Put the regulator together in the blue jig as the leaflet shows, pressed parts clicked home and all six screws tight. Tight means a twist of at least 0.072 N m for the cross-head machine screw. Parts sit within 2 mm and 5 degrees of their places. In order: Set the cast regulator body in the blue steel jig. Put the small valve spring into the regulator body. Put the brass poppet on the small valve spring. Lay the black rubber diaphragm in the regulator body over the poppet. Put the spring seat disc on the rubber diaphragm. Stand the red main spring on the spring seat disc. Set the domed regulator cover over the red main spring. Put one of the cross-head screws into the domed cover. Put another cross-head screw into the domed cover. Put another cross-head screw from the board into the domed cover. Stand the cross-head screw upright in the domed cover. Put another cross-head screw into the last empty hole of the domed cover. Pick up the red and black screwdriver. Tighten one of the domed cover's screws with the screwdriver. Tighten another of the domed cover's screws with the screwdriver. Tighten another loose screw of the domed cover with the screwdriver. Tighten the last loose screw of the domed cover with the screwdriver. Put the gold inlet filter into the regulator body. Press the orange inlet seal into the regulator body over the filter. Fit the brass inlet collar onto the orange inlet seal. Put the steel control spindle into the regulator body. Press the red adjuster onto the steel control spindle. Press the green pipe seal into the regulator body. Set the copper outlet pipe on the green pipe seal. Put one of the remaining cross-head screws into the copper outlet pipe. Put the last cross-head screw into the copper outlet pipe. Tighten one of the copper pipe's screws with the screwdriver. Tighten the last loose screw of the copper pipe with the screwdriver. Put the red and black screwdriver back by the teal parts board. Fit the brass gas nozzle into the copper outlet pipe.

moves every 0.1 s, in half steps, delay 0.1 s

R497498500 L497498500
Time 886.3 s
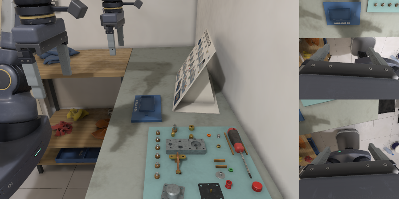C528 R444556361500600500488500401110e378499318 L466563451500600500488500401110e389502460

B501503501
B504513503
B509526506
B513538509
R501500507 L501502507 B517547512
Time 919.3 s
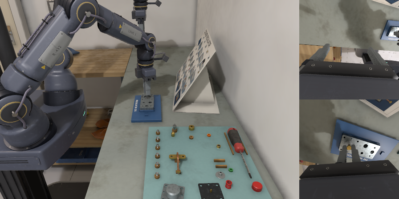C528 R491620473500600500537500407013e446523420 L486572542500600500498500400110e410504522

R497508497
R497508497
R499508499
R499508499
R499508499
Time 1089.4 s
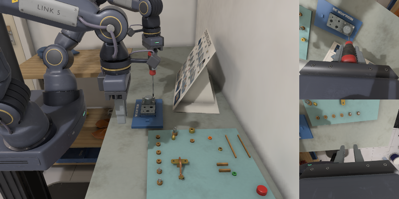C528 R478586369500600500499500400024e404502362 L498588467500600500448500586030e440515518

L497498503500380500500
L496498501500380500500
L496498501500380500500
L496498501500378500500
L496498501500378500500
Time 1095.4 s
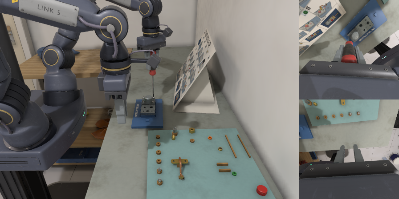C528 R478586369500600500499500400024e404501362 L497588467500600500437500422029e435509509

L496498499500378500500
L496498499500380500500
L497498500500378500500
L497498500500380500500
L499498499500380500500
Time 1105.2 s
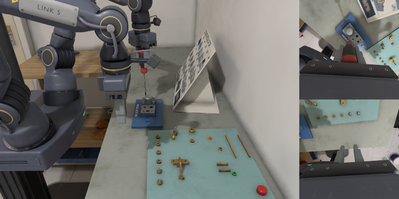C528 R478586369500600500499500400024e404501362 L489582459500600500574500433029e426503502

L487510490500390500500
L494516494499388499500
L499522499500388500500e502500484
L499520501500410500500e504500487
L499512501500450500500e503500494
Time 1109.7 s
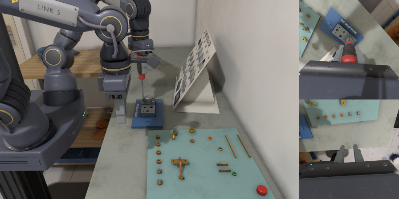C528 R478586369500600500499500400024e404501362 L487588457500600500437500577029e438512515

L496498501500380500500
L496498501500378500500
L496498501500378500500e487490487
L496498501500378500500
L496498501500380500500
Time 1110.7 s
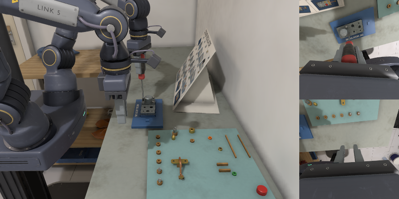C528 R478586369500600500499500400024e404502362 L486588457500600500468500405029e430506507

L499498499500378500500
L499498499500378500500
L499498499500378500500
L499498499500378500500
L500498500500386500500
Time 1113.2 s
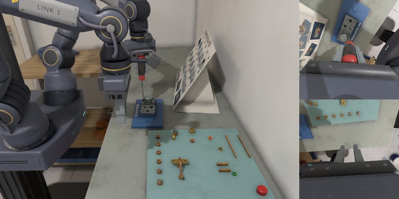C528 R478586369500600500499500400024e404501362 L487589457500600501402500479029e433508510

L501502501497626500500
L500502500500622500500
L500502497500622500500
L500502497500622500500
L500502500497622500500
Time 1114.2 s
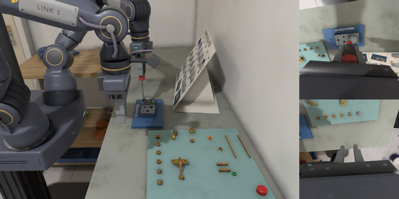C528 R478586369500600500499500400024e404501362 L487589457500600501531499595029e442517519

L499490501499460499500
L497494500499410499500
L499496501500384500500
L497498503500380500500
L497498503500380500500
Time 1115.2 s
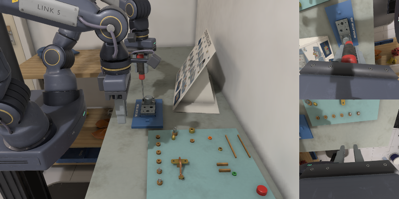C528 R478586369500600500499500400024e404501362 L487588457500600500401500514029e434509512

L496498501500380500500
L494498500500376500500e490492487
L494498500500376500500
L496498499500378500500
L496498499499378499500
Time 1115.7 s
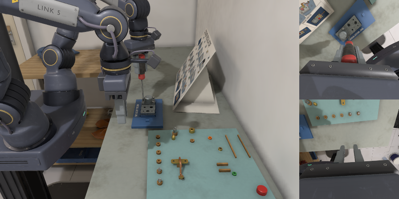C528 R478586369500600500499500400024e404501362 L486588457500600500440500420029e431507508

L499498499499378499500
L499498499500378500500
L499498499500380500500
L499500499500380500500
L497498500499378499500
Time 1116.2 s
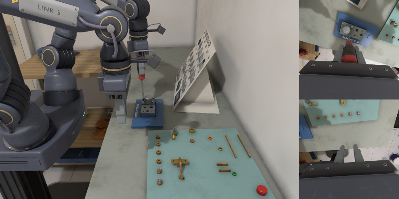C528 R478586369500600500499500400024e404501362 L486588457500600500542500409029e428504503

L499498499499380499500
L499498499499386499500
L500504500500428500500
L499508501500470500500
L499508501
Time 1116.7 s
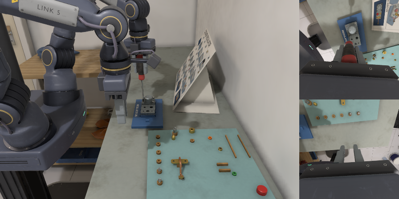C528 R478586369500600500499500400024e404501362 L487589456500600500592500462029e427503500

hold
hold
L497502500500548500500
L496502501500596500500
L497502503499620501500
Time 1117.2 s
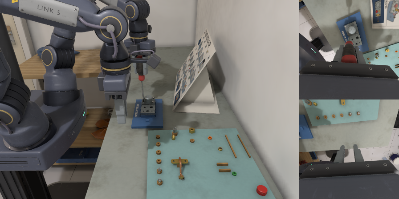C528 R478586369500600500499500400024e404501362 L486589456500600501583500444029e427503500

L497502503499622501500
L497502503500622500500
L497502503499624499500e514512526
L497502503500622500500
L500502503500622500500
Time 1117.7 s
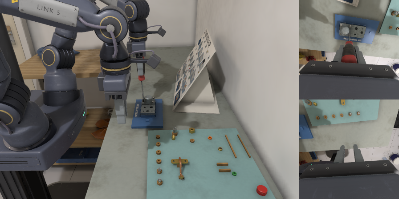C528 R478586369500600500499500400024e404501362 L486589457500600500492500400029e429505505

L500502503500624500500
L500502503500622500500
L501502501500622500500
L501502501500624500500
L501502501500622500500
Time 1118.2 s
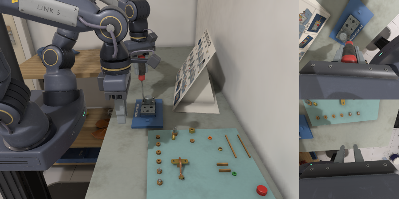C528 R478586369500600500499500400024e404501362 L487589457500600501409500459029e433508509

L500502500499624499500
L500502500499622499500
L500502500499624499500e521520524
L501502499500626500500
L501502499499624501500
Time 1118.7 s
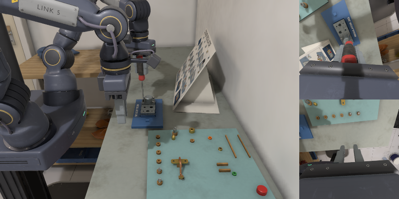C528 R478586369500600500499500400024e404501362 L487589457500600501428500569029e438512515

L499502499499622501500
L499502499499624499500
L497502497499624499500
L499502499499616501500
L499496499499576501500
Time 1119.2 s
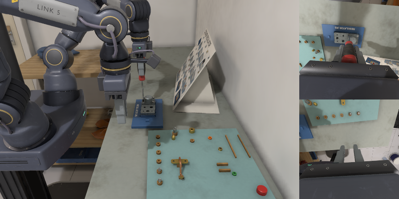C528 R478586369500600500499500400024e404501362 L487589457500600501515499599029e441516518

L497492500497524500500
L497490500499460499500
L497494503500410500500
L499496504500384500500
L499498504500382500500
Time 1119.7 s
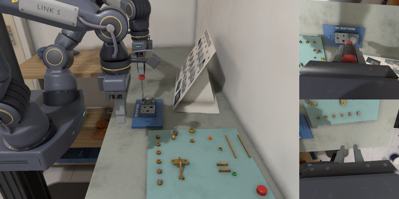C528 R478586369500600500499500400024e404501362 L487588457500600500496500600029e441516519

L497498503500378500500e485484484
L496498501500380500500
L496498501500378500500
L496498501500380500500
L496498501500378500500
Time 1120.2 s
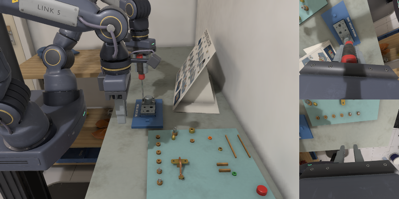C528 R478586369500600500499500400024e404501362 L487588457500600500406500534029e435510513

L496498501500380500500
L496498501500378500500
L497500500500378500500
L496498499500378500500
L496498499500380500500
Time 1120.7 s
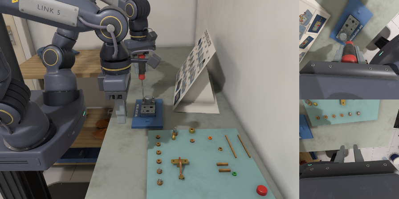C528 R478586369500600500499500400024e404501362 L487588457500600500418500443029e432507509

L497498500500380500500
L499498499500382500500e493494487
L499498499499378499500
L497498497499376499500
L497498497500378500500
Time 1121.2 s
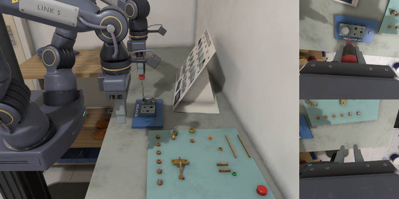C528 R478586369500600500499500400024e404501362 L486588457500600500521500402029e429505504

L499498499500378500500
L500498500500382500500
L500500500499386499500
L500504500500426500500
L499508501500472500500
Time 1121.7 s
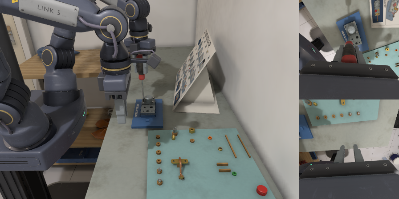C528 R478586369500600500499500400024e404501362 L487588456500600500592500461029e427503500

L497506503
L497504500
hold
hold
L499502501500548500500
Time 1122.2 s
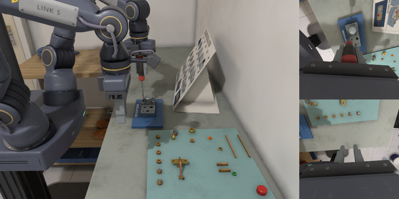C528 R478586369500600500499500400024e404501362 L487589456500600500593500463029e427503499

L497502503500596500500
L497502503500620500500
L497502503499622499500
L497502503500624500500
L497502503500624500500e515512524
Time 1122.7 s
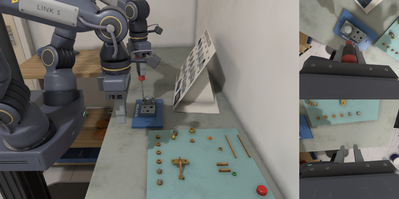C528 R478586369500600500499500400024e404501362 L486589457500600500534500406029e428504503

L499502501500622500500
L500502503500624500500
L500502503500624500500
L500502503500622500500
L500502503499622499500
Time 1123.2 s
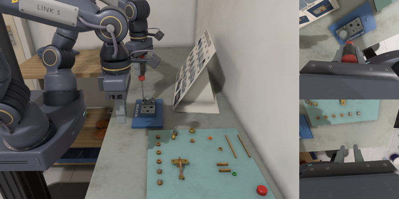C528 R478586369500600500499500400024e404501362 L486589457500600501433501426029e432507508

L501502501499622499500
L501502501500622500500
L501502499500624500500
L500502500500622500500
L500502500499624499500e521520524
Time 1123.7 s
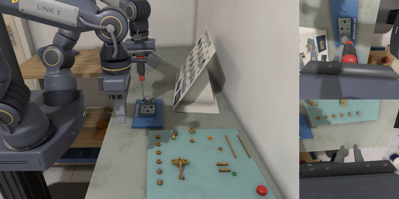C528 R478586369500600500499500400024e404501362 L487589457500600501406500533029e436511513

L500502500497622500500
L500502500499624501500
L500502497500624500500
L499502499499622499500
L499502499499622499500
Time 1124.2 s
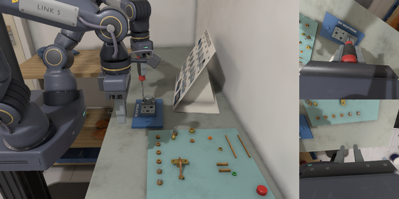C528 R478586369500600500499500400024e404501362 L487589457500600501472499596029e440515517

L499502499497616500500
L499496499500576500500
L499492499500526500500
L497490500499460499500
L497494503499410499500
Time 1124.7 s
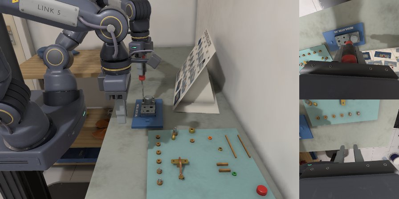C528 R478586369500600500499500400024e404501362 L487589457500600500532500595029e443518520

L497496503500386500500
L497498503500380500500
L497498503500380500500e486486486
L497498503500378500500
L497498503500378500500
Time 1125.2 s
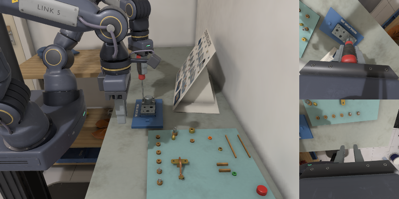C528 R478586369500600500499500400024e404501362 L487588457500600500436500577029e438513516

L496498501500380500500
L496498501500380500500
L496498501500382500500
L496498501500380500500
L496498499500380500500
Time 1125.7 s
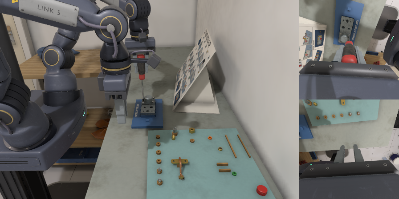C528 R478586369500600500499500400024e404501362 L487588457500600500402500482029e434509512

L496498499499378499500
L496498499499380499500
L496498499500378500500
L499498499500378500500
L499498499500378500500
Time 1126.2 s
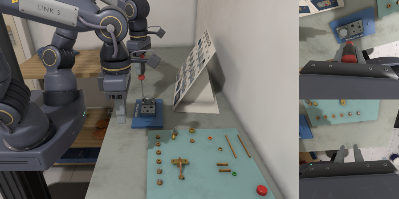C528 R478586369500600500499500400024e404502362 L486588457500600500469500405029e430506507

L499498499500380500500
L499498499500380500500e496494487
L499498499499378499500
L499500499499378499500
L500500500500388500500
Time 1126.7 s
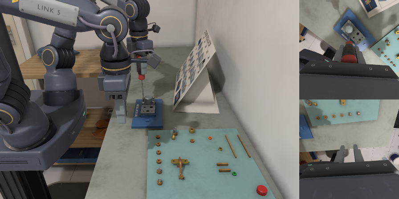C528 R478586369500600500499500400024e404501362 L486588457500600500568500427029e428504503

L500504500500428500500
L499508501500468500500
L496508501
L497504500
hold
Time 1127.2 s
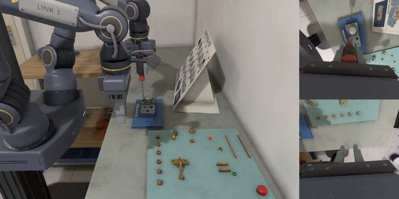C528 R478586369500600500499500400024e404501362 L487589456500600500593500463029e427503500

hold
L499502501500548500500
L497502503500594500500
L497502503500618500500
L497502503500616500500
L497502503500620500500
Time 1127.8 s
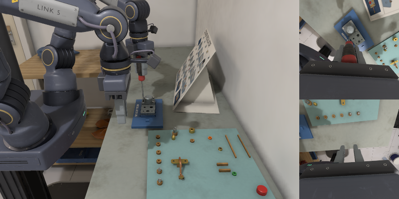C528 R478586369500600500499500400024e404501362 L486589456500600500564500423029e428504502

L497502503500620500500
L499502504500620500500
L500502503500618500500
L500502503500620500500
L500502503500620500500e517514523
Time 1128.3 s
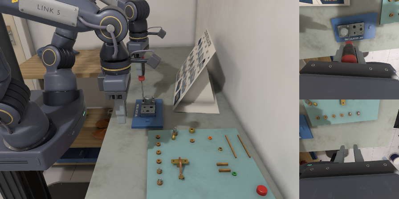C528 R478586369500600500499500400024e404501362 L486589457500600501456501410029e431506507

L500502503499620499500
L501502501499620499500
L500502500500620500500
L500502500500618500500
L500502500500622500500
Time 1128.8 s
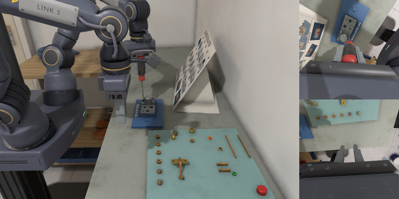C528 R478586369500600500499500400024e404501362 L487589457500600501402500481029e434509511

L500502500497620500500
L500502500499620501500
L500502500500620500500
L499502499500620500500e522524523
L499502499499618501500
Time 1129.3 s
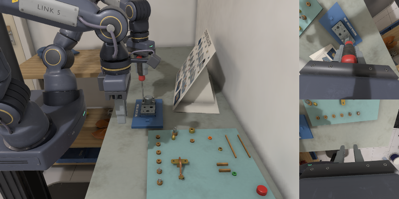C528 R478586369500600500499500400024e404501362 L487589457500600501443499582029e439514516

L499502499499620501500
L499502499499612501500
L499496499497574500500
L499492501497524500500
L497490500499458499500
